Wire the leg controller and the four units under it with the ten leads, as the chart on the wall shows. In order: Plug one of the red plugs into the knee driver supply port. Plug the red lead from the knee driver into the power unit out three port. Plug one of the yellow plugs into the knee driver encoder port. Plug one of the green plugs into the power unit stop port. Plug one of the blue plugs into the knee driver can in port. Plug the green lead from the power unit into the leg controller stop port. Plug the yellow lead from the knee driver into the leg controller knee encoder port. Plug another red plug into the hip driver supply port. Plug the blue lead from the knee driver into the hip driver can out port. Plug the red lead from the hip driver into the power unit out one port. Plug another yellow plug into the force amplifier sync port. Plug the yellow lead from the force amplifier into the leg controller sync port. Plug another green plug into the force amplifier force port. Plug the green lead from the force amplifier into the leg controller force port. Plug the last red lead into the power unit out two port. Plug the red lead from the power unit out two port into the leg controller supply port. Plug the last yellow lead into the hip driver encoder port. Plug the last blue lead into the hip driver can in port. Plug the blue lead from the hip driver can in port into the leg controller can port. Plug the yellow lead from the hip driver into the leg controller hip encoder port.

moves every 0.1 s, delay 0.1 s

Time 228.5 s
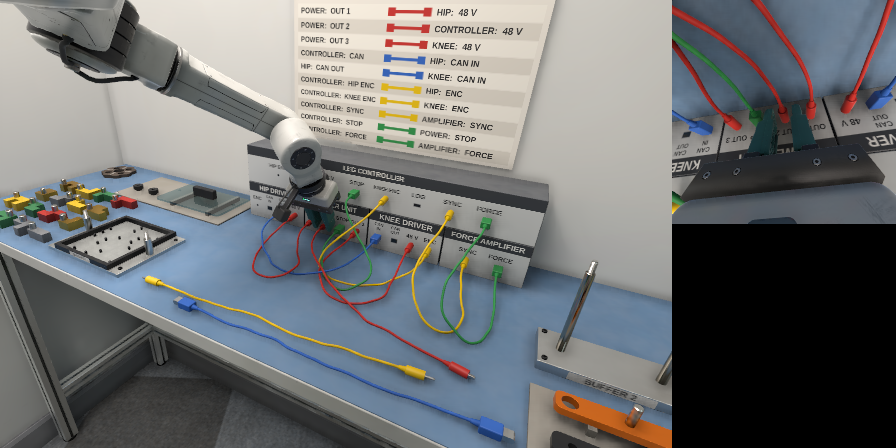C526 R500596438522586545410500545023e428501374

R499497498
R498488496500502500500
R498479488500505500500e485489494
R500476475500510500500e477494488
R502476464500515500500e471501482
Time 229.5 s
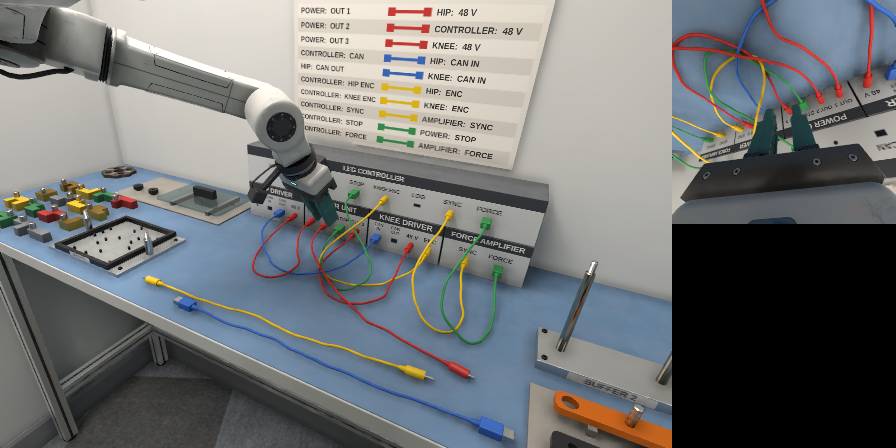C526 R502580412537587534433500574023e410499362

R514484454500520500500e488506488
R518485455499519500500e496507494
R523487457499519500500
R527488459500520500500
R529489460500520500500
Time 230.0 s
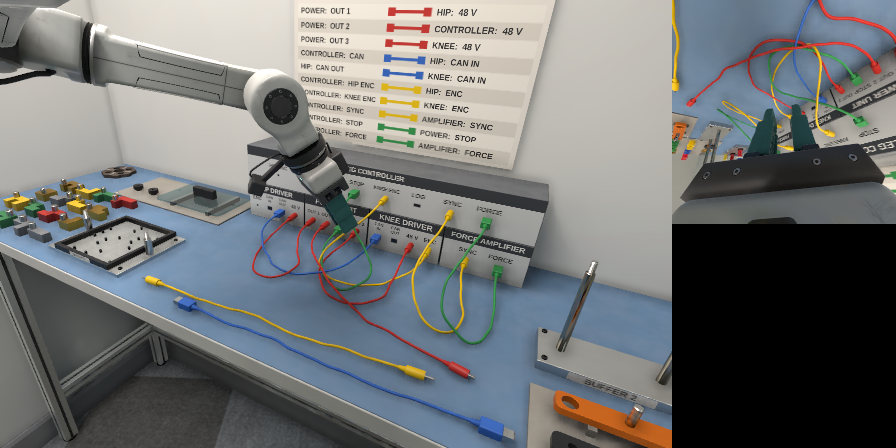C526 R511572389547586519463500593023e406501357

R530489461499520500500
R530489461499519500500e523494520
R531489461500519500500e525495521
R530490461500520500500e529496521
R530495461500520500500e532502520
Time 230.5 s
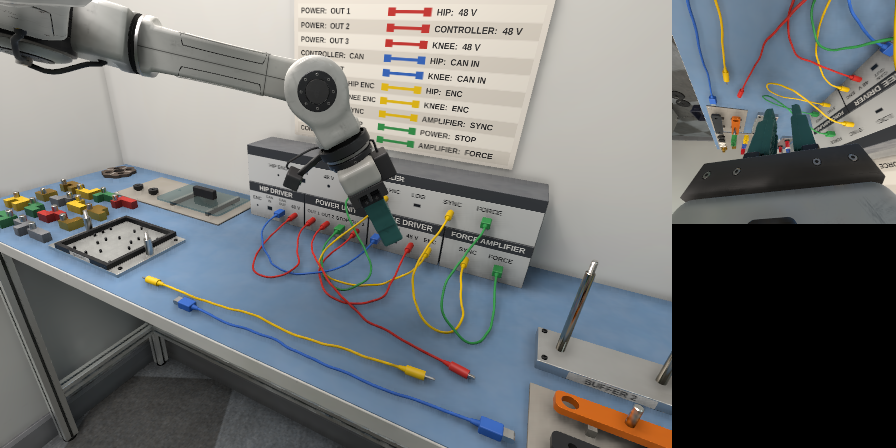C526 R528566369550587501497500600023e416498367

R529503461500519500500e535506519
R527514463499519499500e536514515
R524524467499520500500
R520532472500520500500
R517536476500519500500
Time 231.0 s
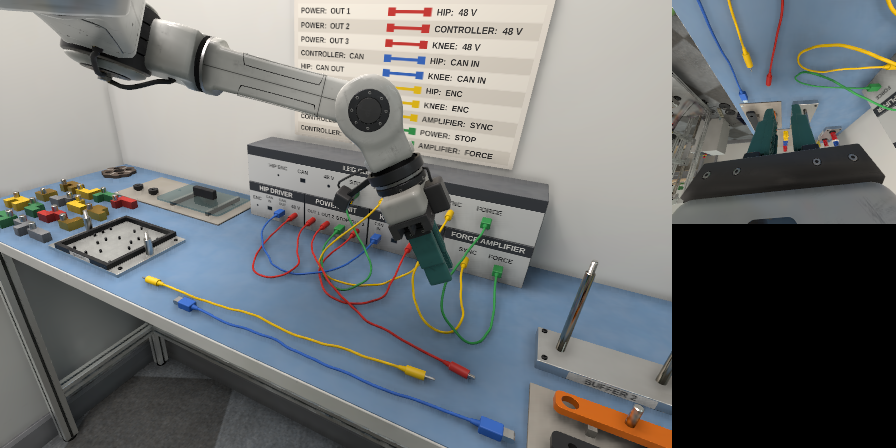C526 R542572351547587483533501595023e434503377

R514537479500519500500
R511533482500518500500
R508525487500516499500e520513501
R505516492500511499500
R502507496500505500500
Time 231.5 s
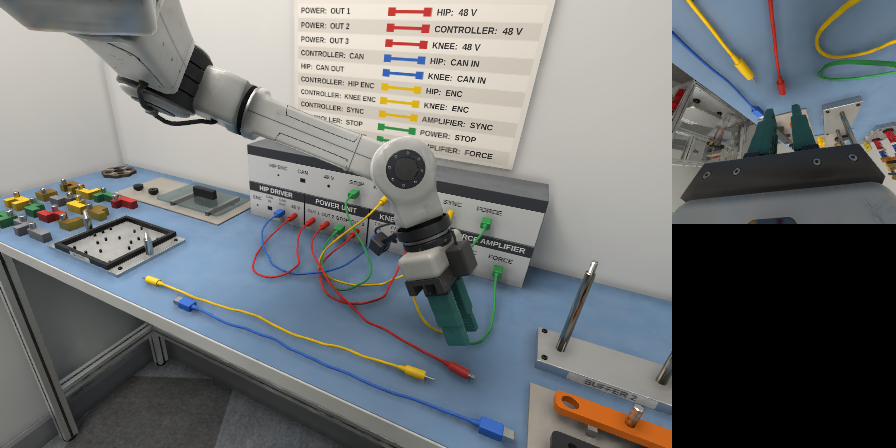C526 R549589342540586469560500580023e448514379

hold
hold
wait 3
R501500501
hold
hold
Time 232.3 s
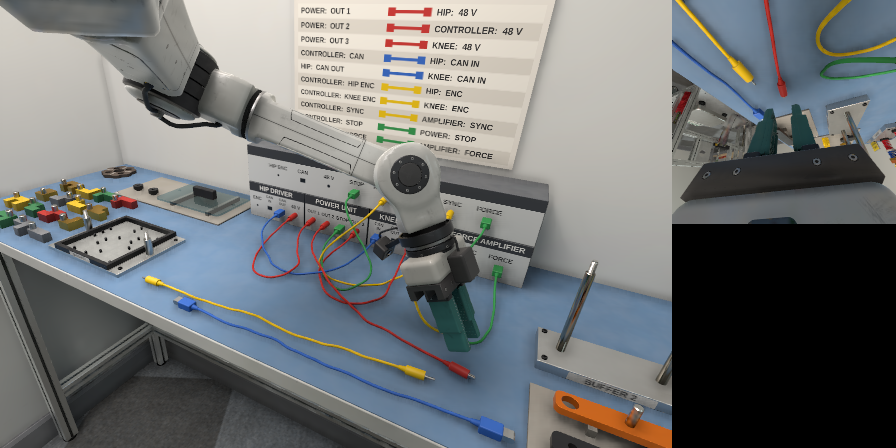C526 R549590342539586468562500578023e449515379

hold
R500510500
R500520500
R500524500500501500500
R500522500
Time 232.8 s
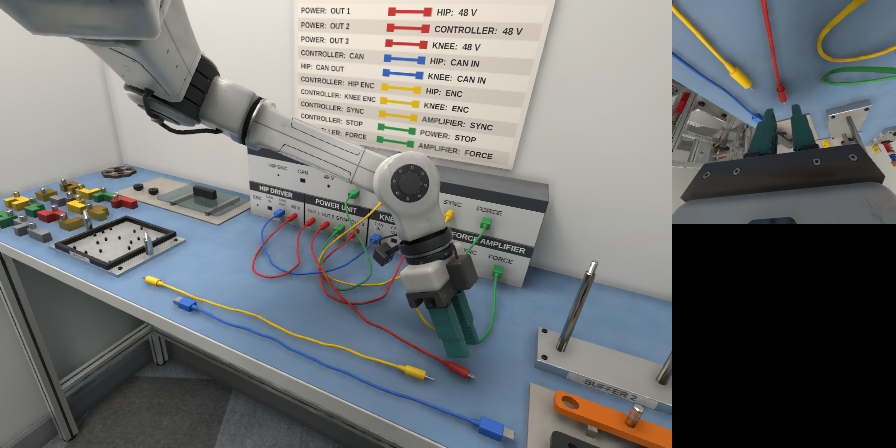C526 R549594342539586468562501578023e450517378

R499518500
R499512500
hold
hold
hold
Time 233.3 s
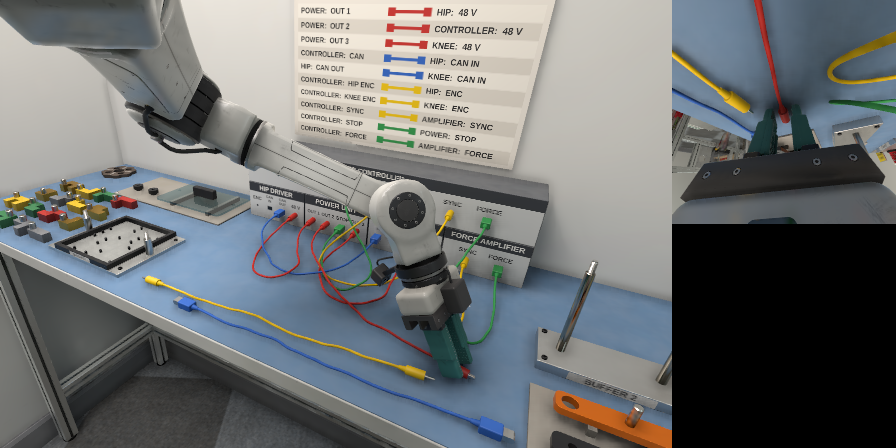C526 R549602342539586468563501578023e450522376

R500500500500500500477
hold
hold
hold
hold
hold
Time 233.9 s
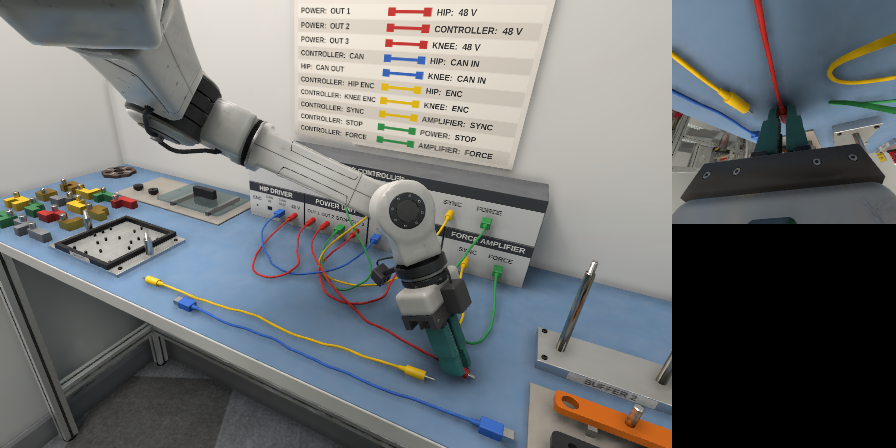C526 R549602342539586468563500578012e450522376

R500494500
R500485501500499500500
R497475506500494500500e492482506
R492467514500489500500
R488463520500484500500
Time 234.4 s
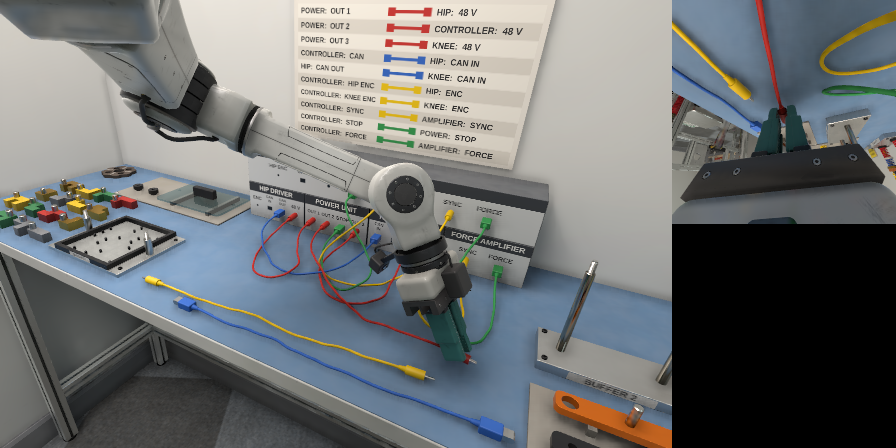C526 R548595344541586470558500581012e449519377

R486463524500482500500
R485465526500482500500
R484465526500481500500
R484466527500481500500e472477494
R483467528500481500500e473476493
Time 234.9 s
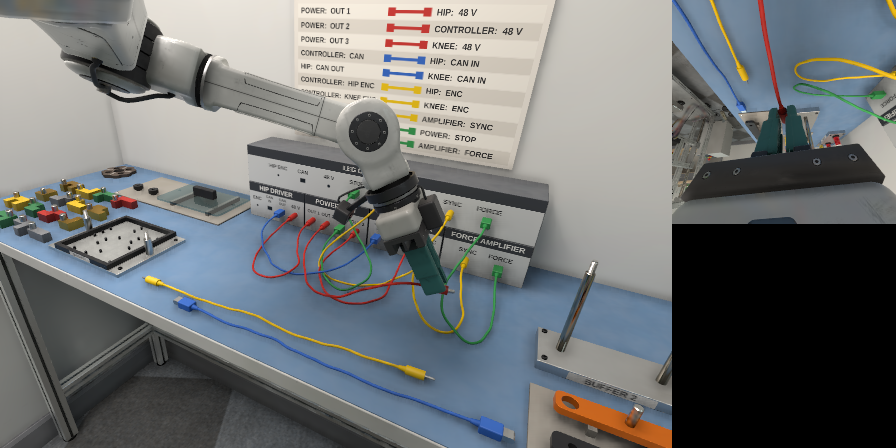C526 R540576356548586485529500596012e434507376

R481471531500482500500e473478491
R479477534500482500500e472484488
R478484537500481500500e470503482
R476490538500481500500e472509480
R474497539500481500500
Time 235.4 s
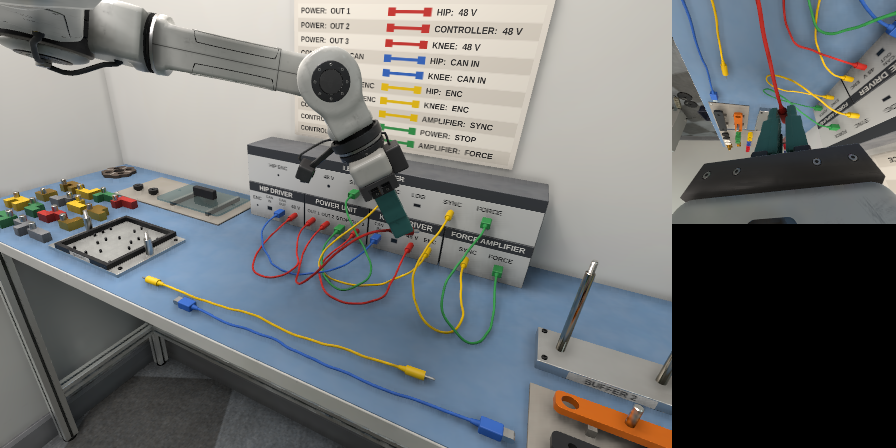C526 R529564373550586502496500600012e419499369

R474501540500481500500
R475503540500481500500
R474503540500481500500
R474504540501481500500e488499490
R473504540501481500500e490499491
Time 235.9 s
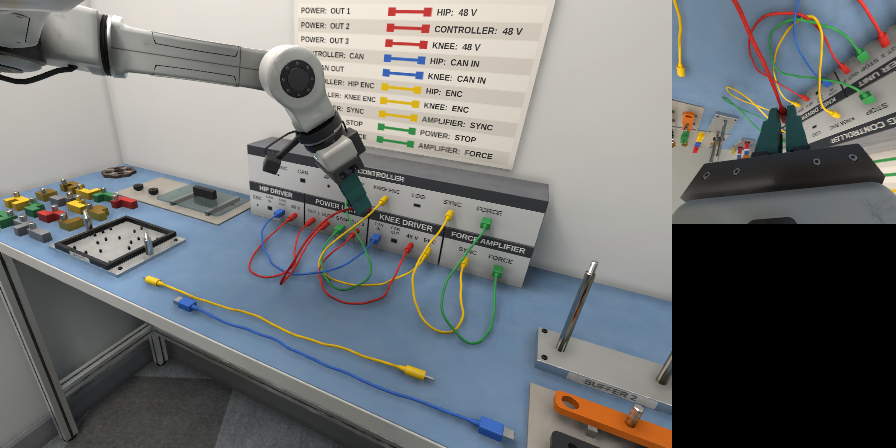C526 R514565394547586518462501593012e409501361

R473504540500481500500e493500493
R473503540500481500500e494501494
R475505540501481500500e498503497
R478506541501481500500e502503501
R483510541500481500500
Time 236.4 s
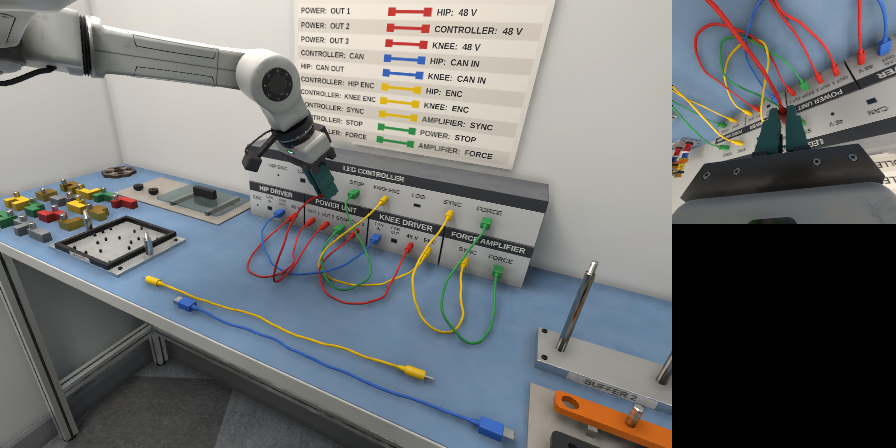C526 R500567414538586534433501574012e406501357

R492514539500481500500
R499514534500482500500
R503510527501483501500
R504505519501486501500
R505502512500491500500
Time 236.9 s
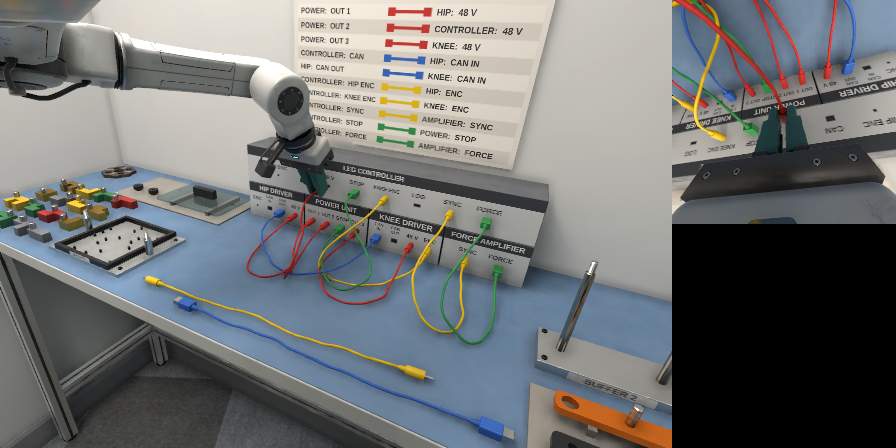C526 R497573432525586544413500550012e412506362

R504500507
hold
hold
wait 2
R501499501
R502499502
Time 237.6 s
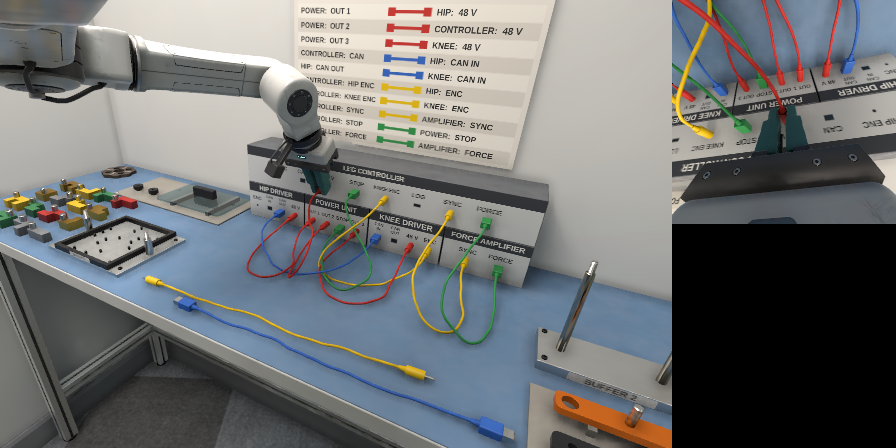C526 R498573434523586545411501545012e416507365

R502500503e503496503
R502500504
R503499505
R503499506
R504499507501500500500
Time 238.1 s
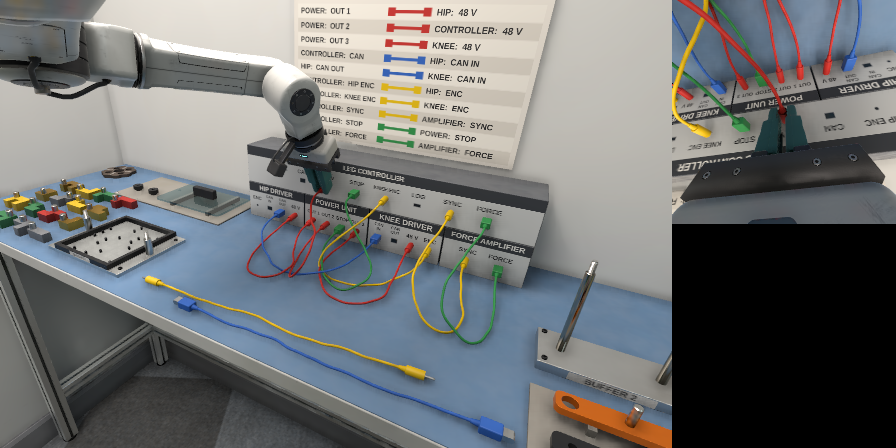C526 R499573436523587545411501545012e417506366

R505500509
R505500510
R505500509
R504499507
hold
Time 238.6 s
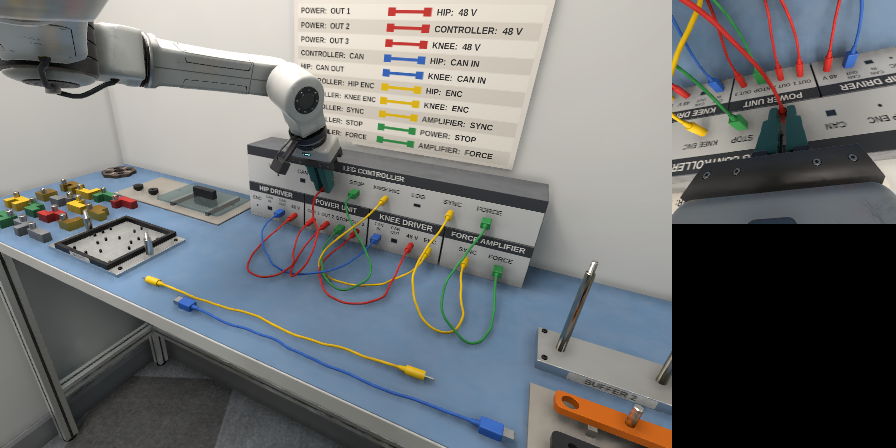C526 R500573438522587544411500545012e419506368

R501499503
R500499500
R499499499
R500499499
hold
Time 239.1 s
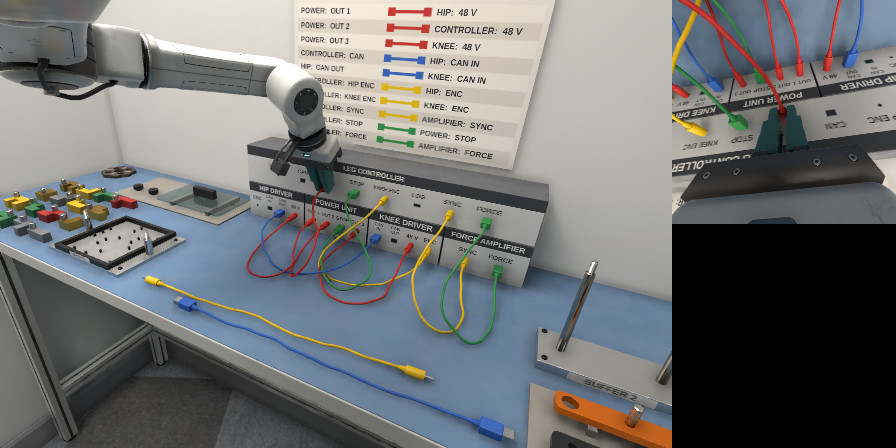C526 R500573438523586545411500545012e418506367

hold
R500499499500500500511
hold
hold
hold
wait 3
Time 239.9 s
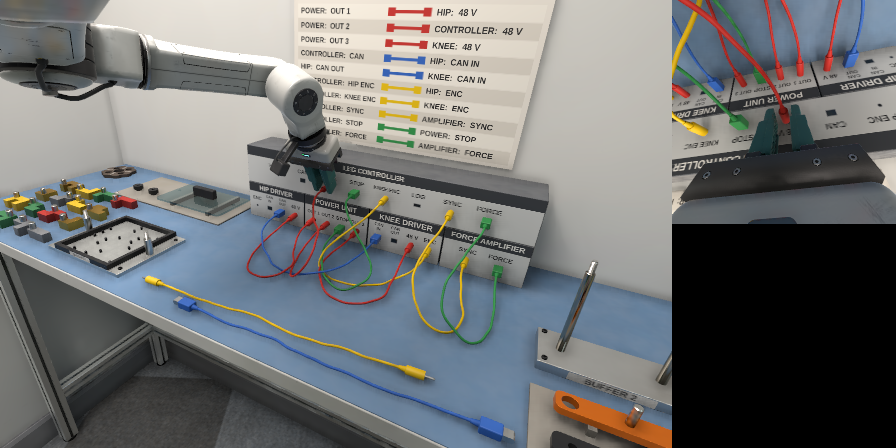C526 R500573437523586545411500545023e418506367

hold
R499495499
R497487496500499500500
R492482490500494500500
R484483481500488500500e484488492
R477488474500484500500e481491488
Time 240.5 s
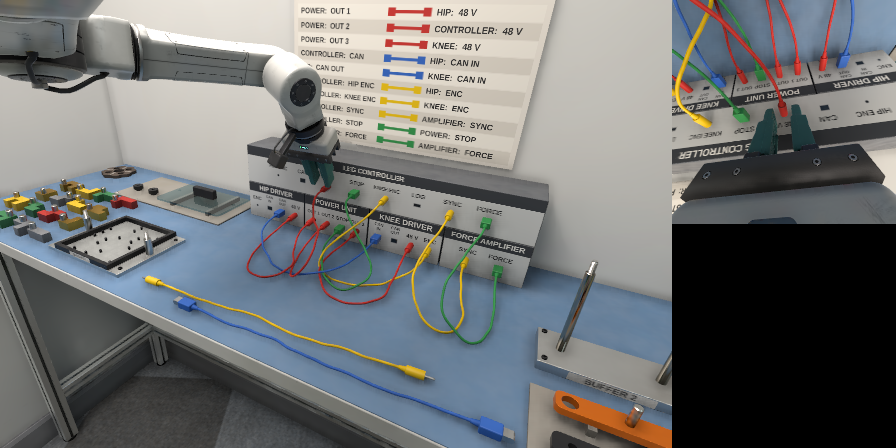C526 R497568434520586546408500540023e416504366

R474492471500482500500e481496486
R474495471500481500500e484500486
R473497472500481500500e485501486
R472500472499480500500
R470503473499480500500
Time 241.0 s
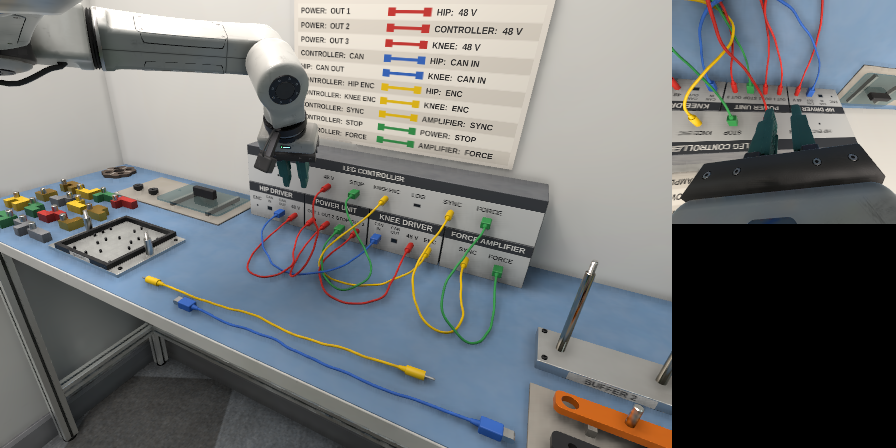C526 R484565419505586551400501508023e407502358

R468505476500480501500
R466507478500481501500
R466510480499481500500e488508482
R466512482499481500500e488508482
R465513484500480500500e489510481
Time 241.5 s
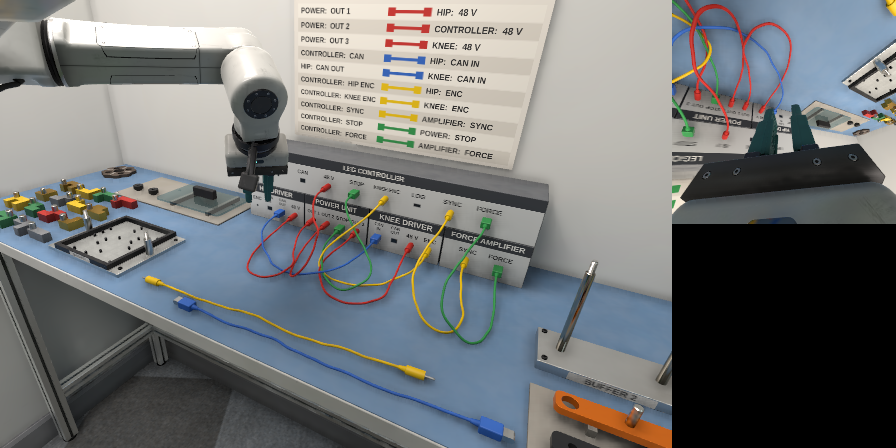C526 R468569407487586549404501473023e400507348

R465513485500480500500e489511480
R465514485500481500500
R465514485500481501500
R465514484499481501500
R465513484499480500500
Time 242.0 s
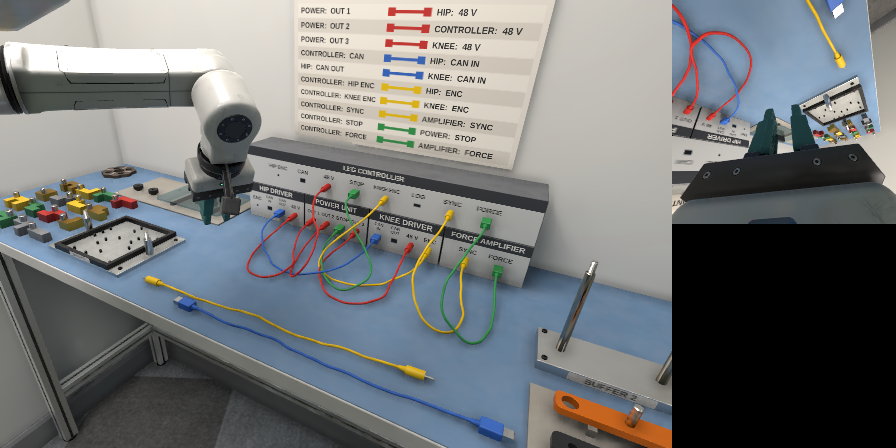C526 R450576398471586542419501442023e394512337

R465514484500480500500e492509478
R466514484500481500500e493508479
R467515485500481500500e494509479
R467517485500481500500
R473518487500482500500
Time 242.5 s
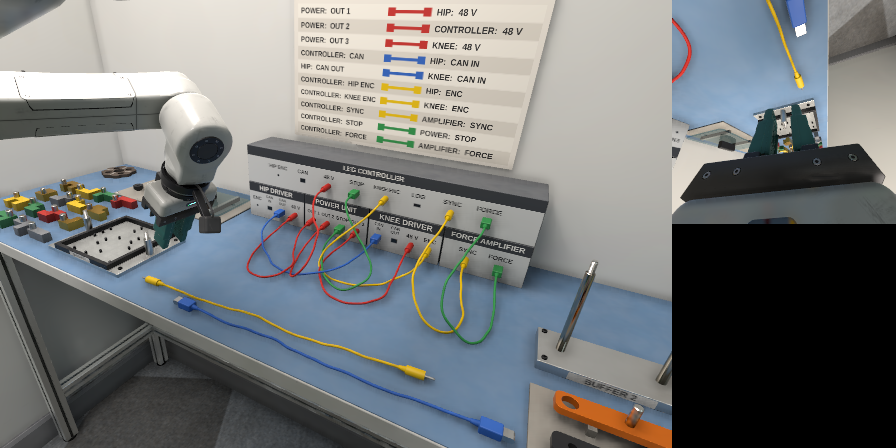C526 R432584390459586529444501417023e391518325

R481517491500485500500
R490513495500490501500
R496506497
R500501499499499500500
hold
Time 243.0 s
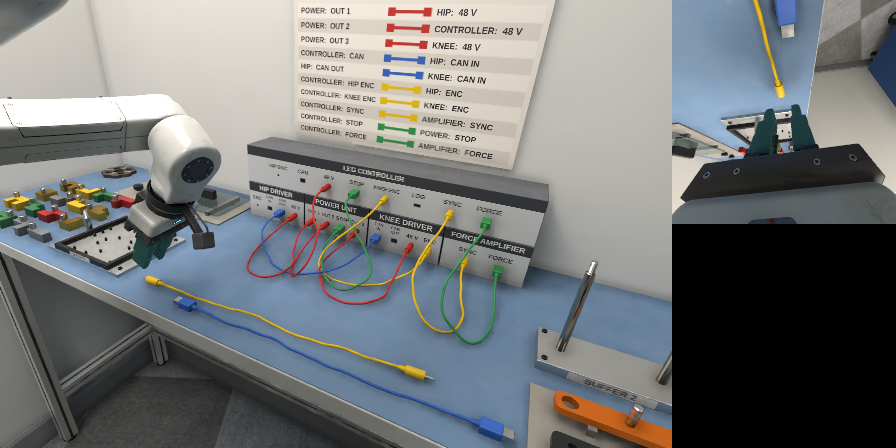C526 R425590386454586520460500408023e391523320

R500500500500500500500
hold
hold
R501510501
R501520501
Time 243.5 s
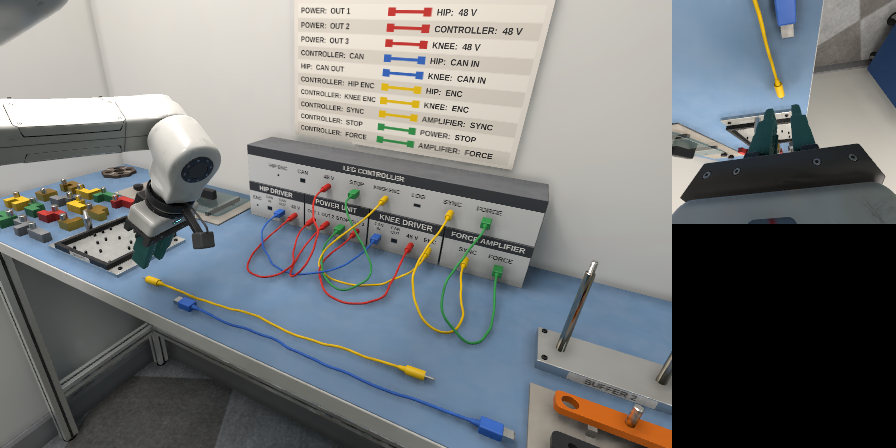C526 R425590386454586520461500408023e391523320

R501524501e505509501
R501522501e505507502
R501517501
R501511500
R500505500
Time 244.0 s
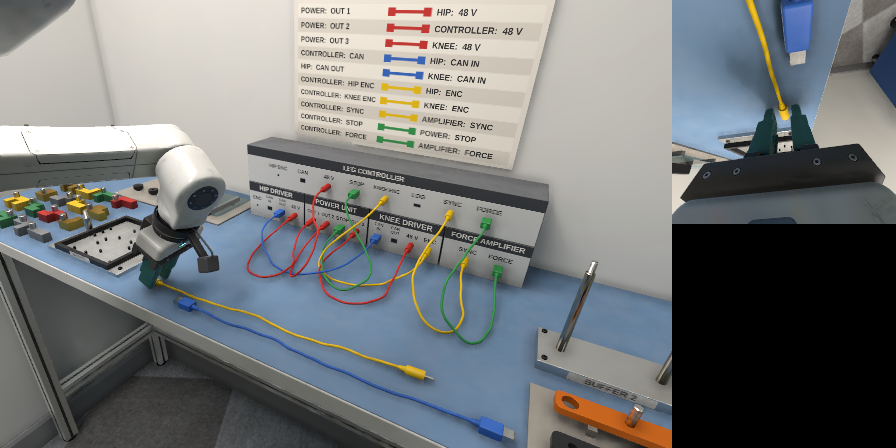C526 R426601387454586520461500408023e394528320

hold
hold
hold
R500499500500500500477
hold
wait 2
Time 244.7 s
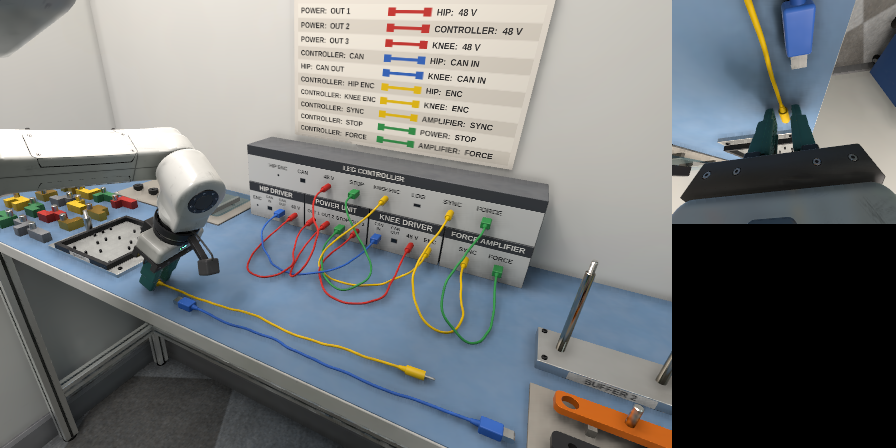C526 R426602387454586520460500408018e394528320

hold
hold
R500495500
R500486501500501500500
R502479506500505500500
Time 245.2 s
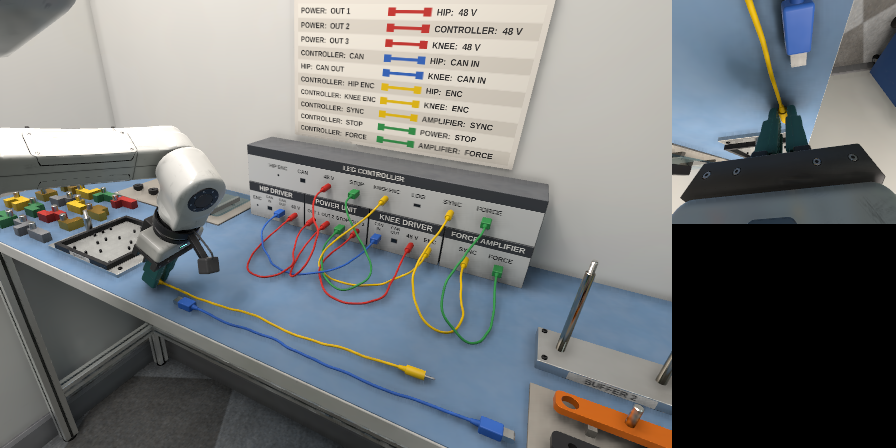C526 R426600387454586520460500408012e394528320

R505476513500511500500
R508478520500516500500
R509480524500518500500e495478514
R509483526500518500500
R510486528500519500500
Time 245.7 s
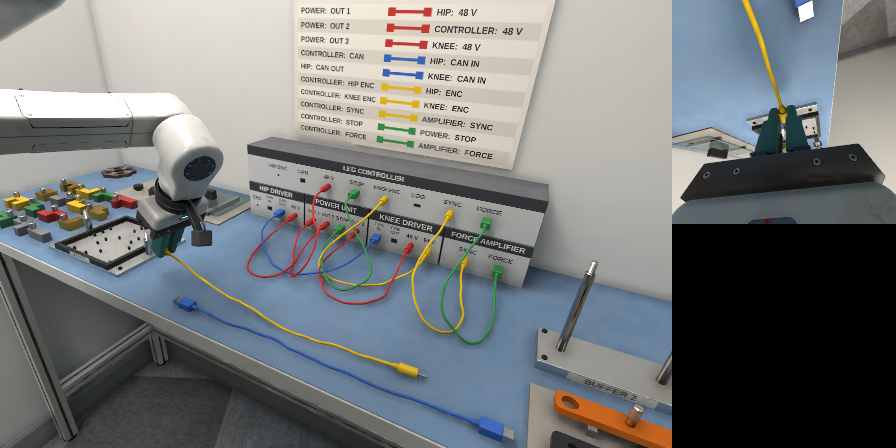C526 R429589396460586530440500420012e391520324

R511489529500519499500
R510491529500519500500
R511494529500519500500e501486513
R511496530501519500500e503487514
R512498530501518499500e504489514
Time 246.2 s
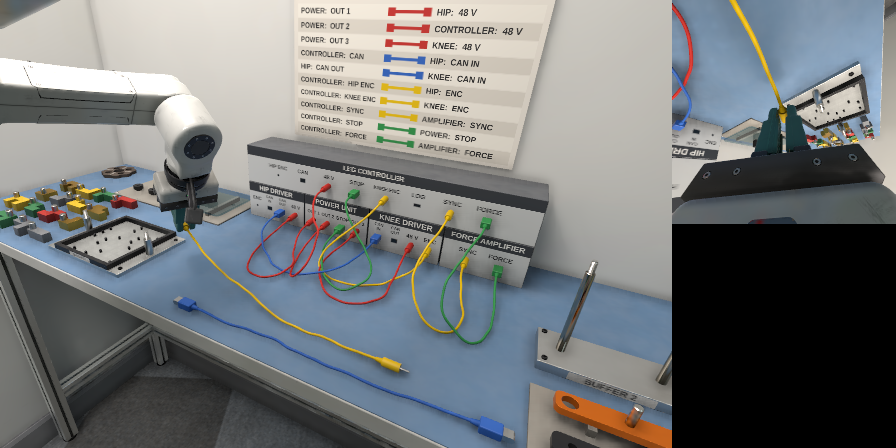C526 R434585411472586542417500445012e391512331

R512499529500518499500
R512501529500519500500
R512502529501519500500
R513504529501519500500
R513505528500519500500
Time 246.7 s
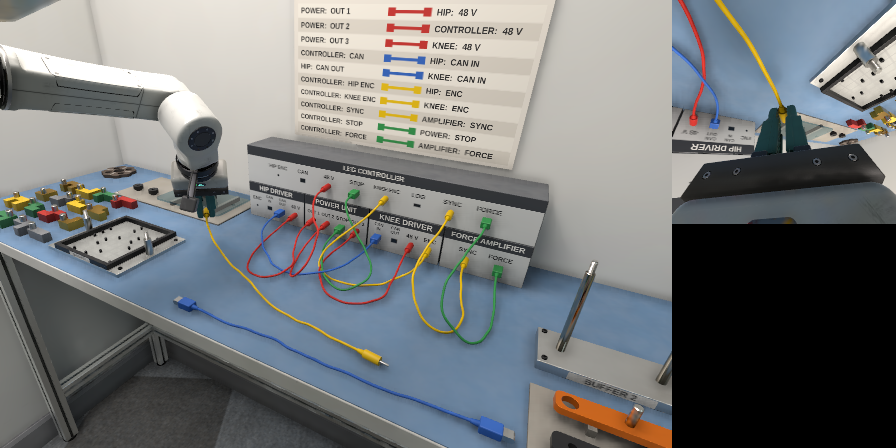C526 R439585427488586549403500475012e394508339

R513507527500519500500e510496516
R513508526500518499500e511498516
R514510525500518499500e513502516
R514512525500519500500
R514513524501519500500
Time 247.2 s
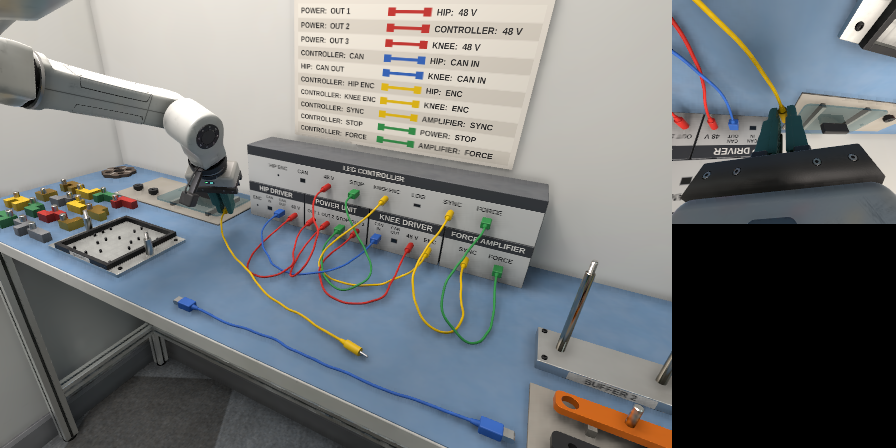C526 R446590441505587550400500509012e399507348

R514513524501519500500
R514511522501518500500
R513508519500518500500
R510505515500514500500
R507502511501508500500
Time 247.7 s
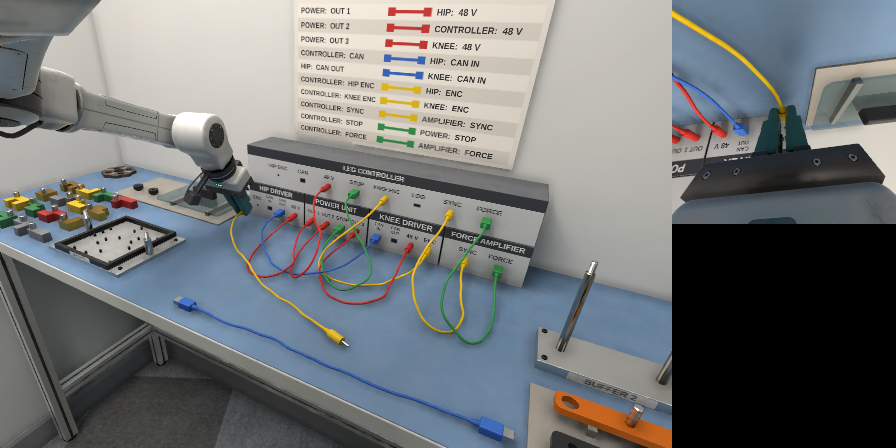C526 R452595453521587546408500540012e408515355

R504500506501504500500
hold
hold
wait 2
R501500502
R502500503
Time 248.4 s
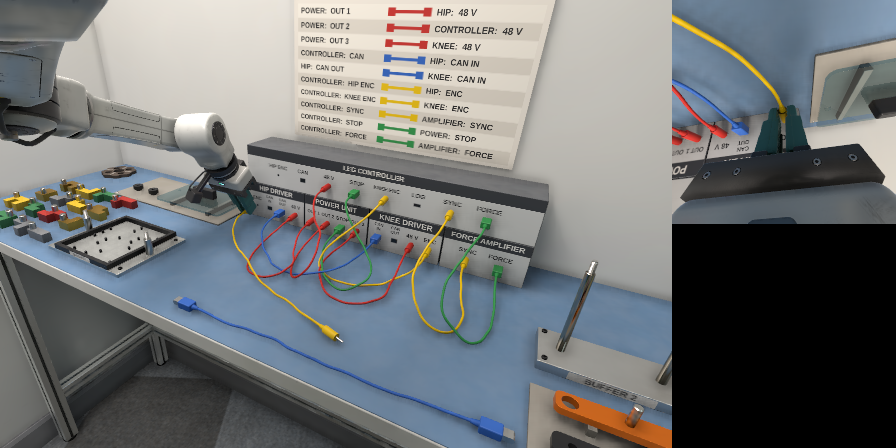C526 R454596455523586545411500545012e411517356

R503499504
R503499504
R502499504
R502500503
hold
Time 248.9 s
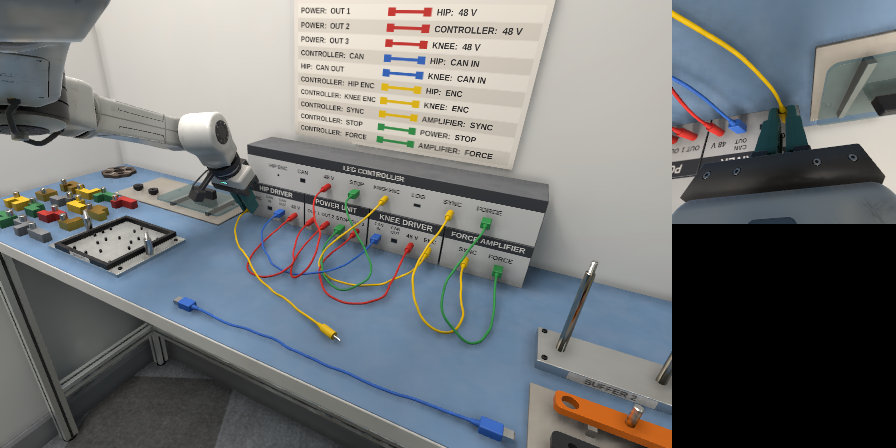C526 R455596457523586545411500545012e413518358

hold
hold
R502500503
R503500505
R505500508e507498507
R505500509
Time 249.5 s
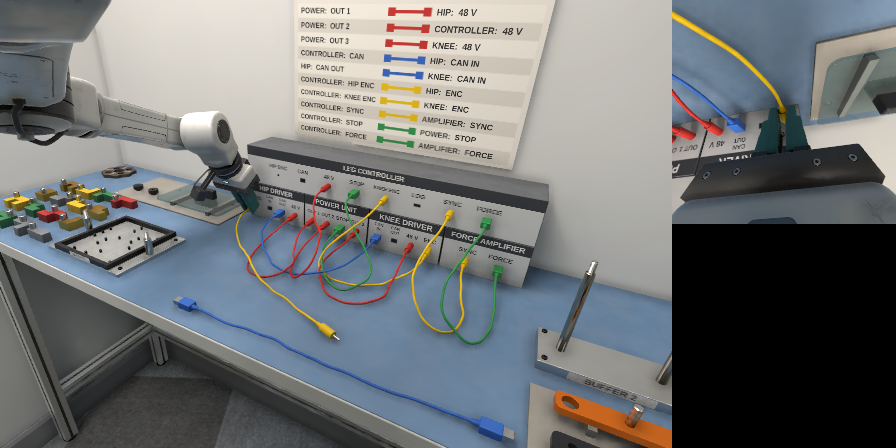C526 R455596458523586545411500545012e414518359

R506499510
R506499511
hold
hold
R503498504
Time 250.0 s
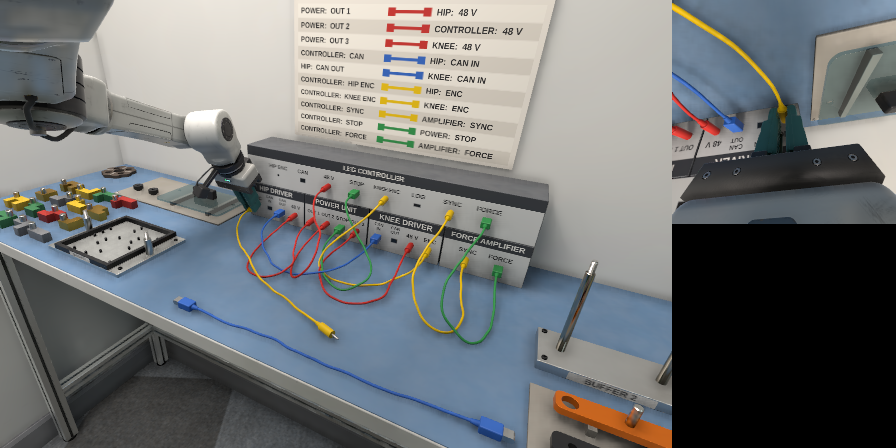C526 R456596459522588543411501545012e416517361

R501498501
R501498500
hold
hold
R500499500500500500500
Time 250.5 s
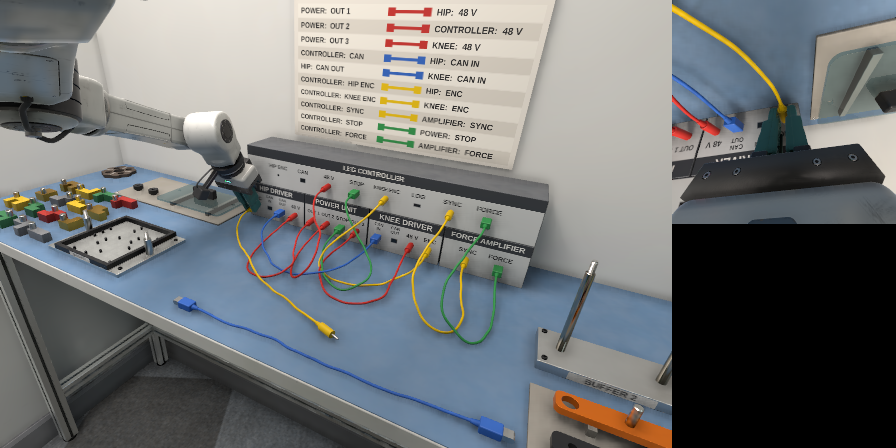C526 R456596459522587545411500545012e415517360

hold
hold
hold
R500500500500500500510
R500500500500500500506
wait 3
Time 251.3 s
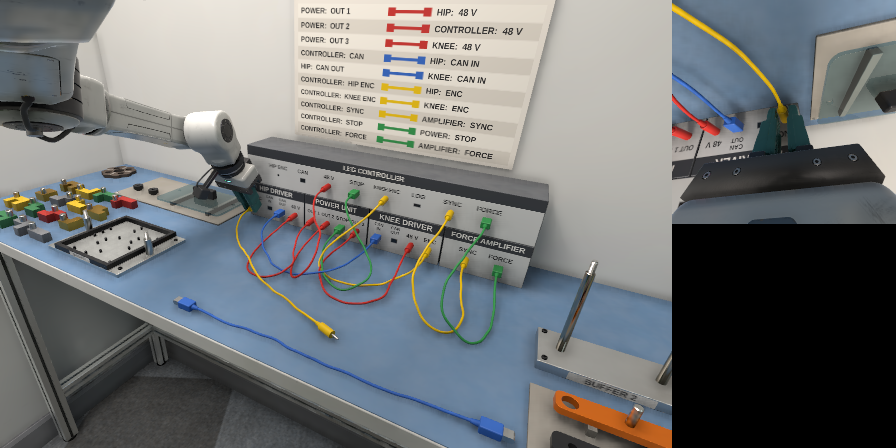C526 R456596459522587544411500545020e416517360

R499499498501500499500
R499498496
hold
hold
R500500500
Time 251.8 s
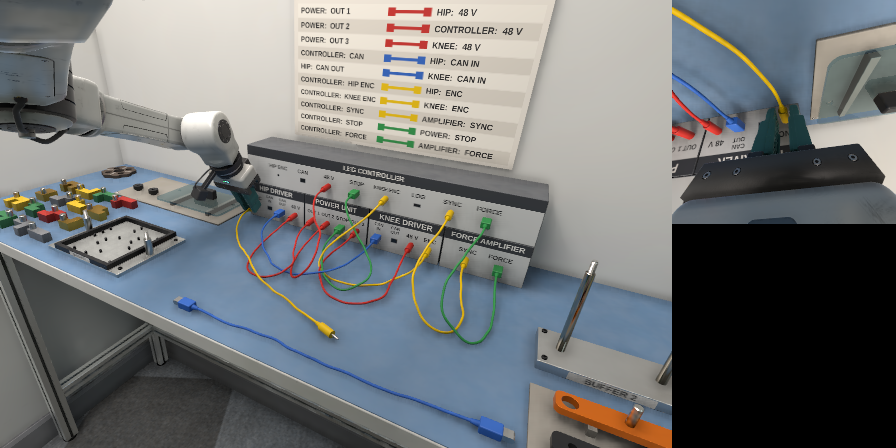C526 R455596458523586545411500545018e414517359

hold
hold
R500500500500500500482
hold
hold
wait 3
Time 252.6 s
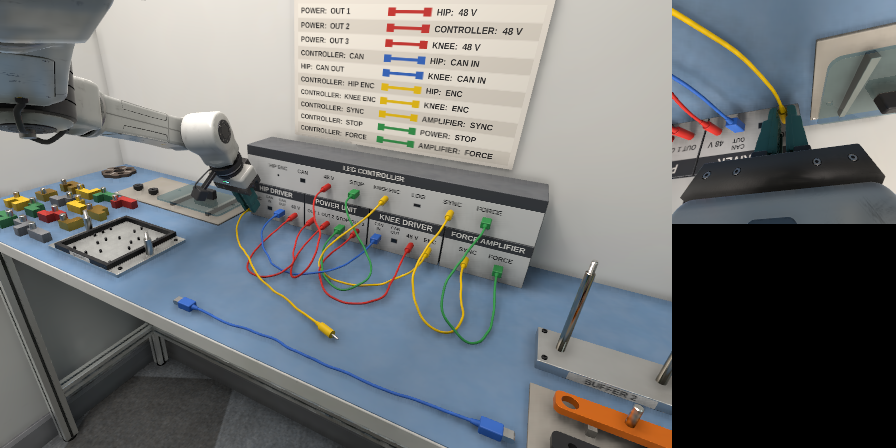C526 R455596458523586545411500545012e414517359

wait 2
R501499502
R503499506
R505499509
R506499510
R505499509
hold
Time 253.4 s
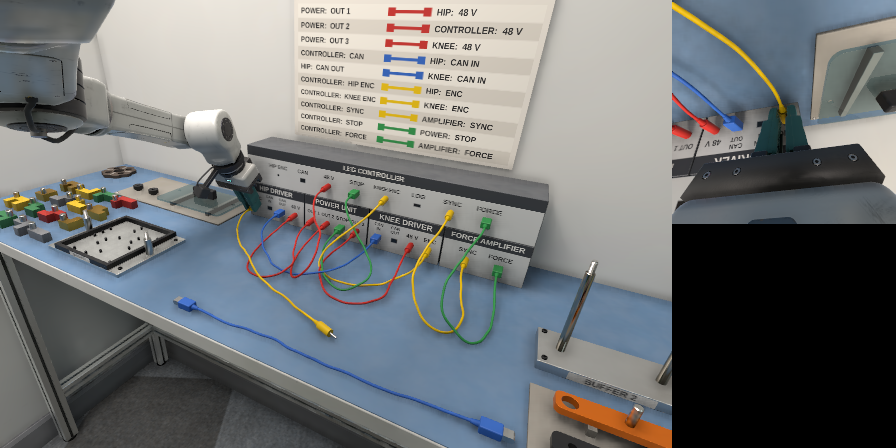C526 R456596460522587543411501545012e416517361

R503499506
R501499502
R500499499
R500499499
hold
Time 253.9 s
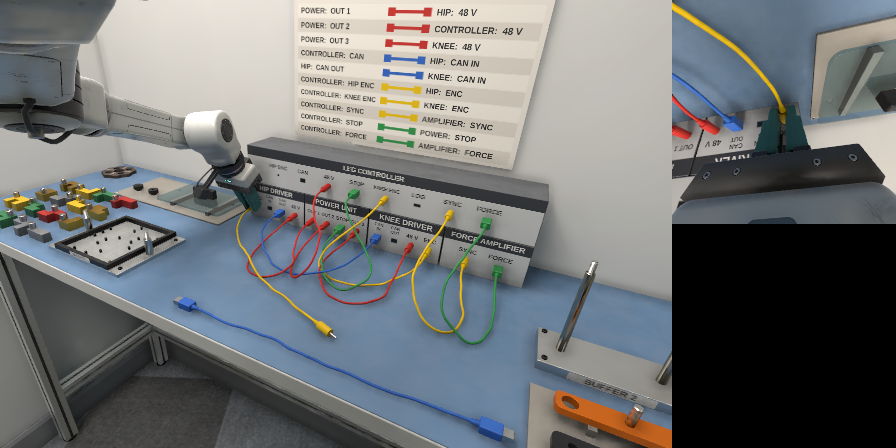C526 R456596460523587545411500545012e416518360

hold
R500499499500500499515
hold
hold
hold
hold
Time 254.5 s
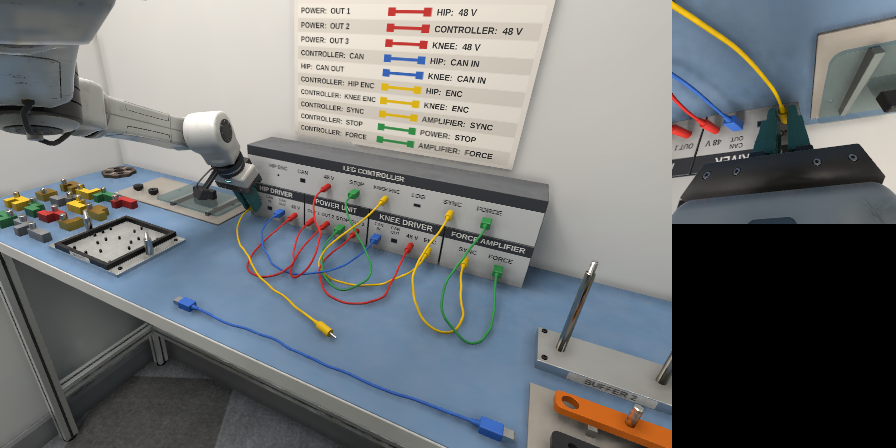C526 R456596459523586545411501545020e415518360

hold
R500497499
R498488497500499500500
R495482491500495501500
R491482481500490501500e477475491
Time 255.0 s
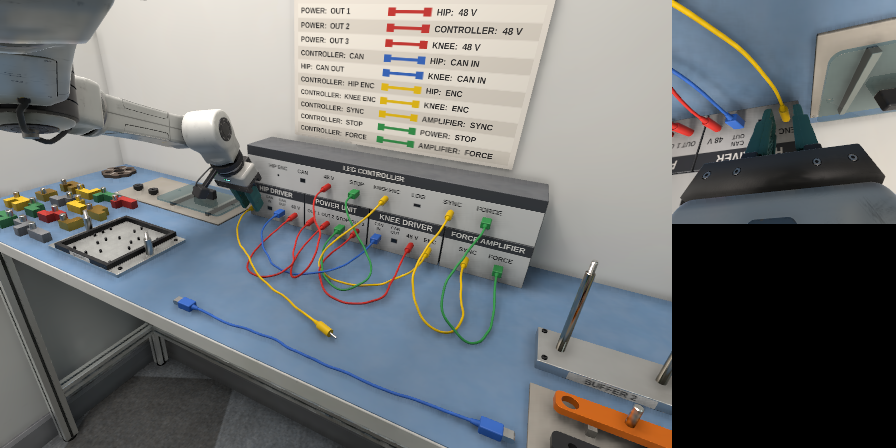C526 R456594459523586545410501544027e414517359

R488486471500485500500e473472487
R486490467500482500500
R486492466500481500500
R486494465500481500500
R486495465500481500500
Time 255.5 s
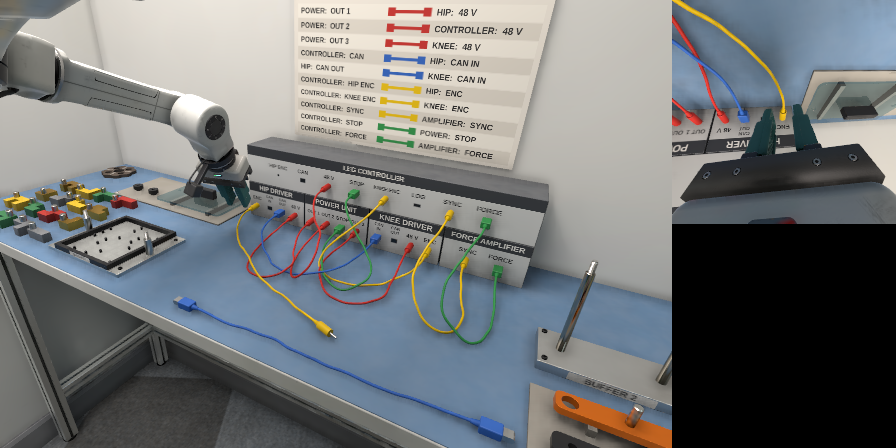C526 R450587445510586550402500520027e402505352

R488496464499481500500
R490496464499481500500e487499483
R492496463500481500500
R494497463500481500500
R496498462499481500500
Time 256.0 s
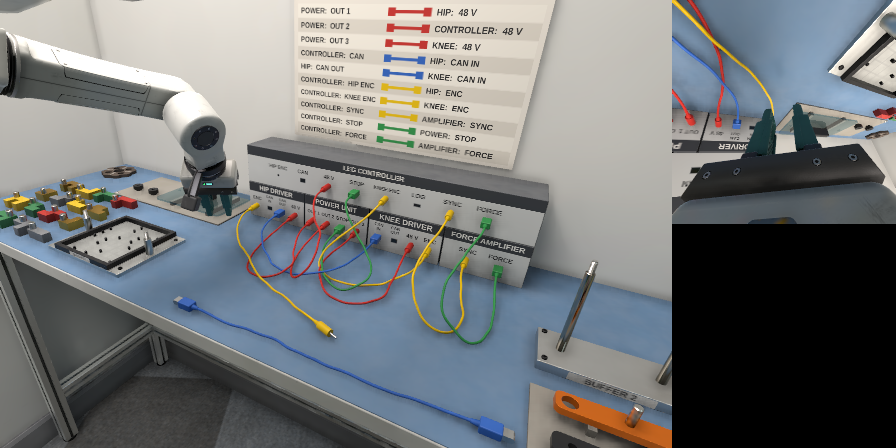C526 R445585426493586551401500486027e394504342

R498499462499481500500e496509489
R499500462499481500500
R500501462499480500500
R501501461500480500500
R501500461500481501500
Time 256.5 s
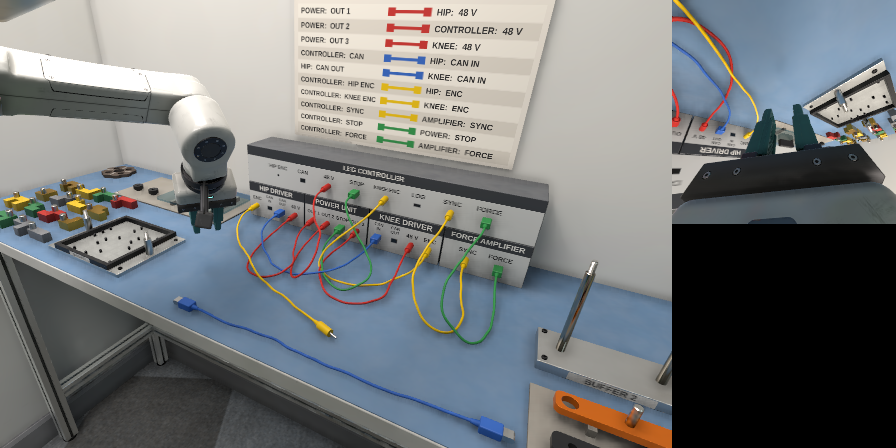C526 R444585406477586545412501453027e392510335

R500500461499481501500e502515494
R501500461499481500500e503515494
R501501461499481500500e504518493
R501503460499481500500e506520492
R501506461500481501500
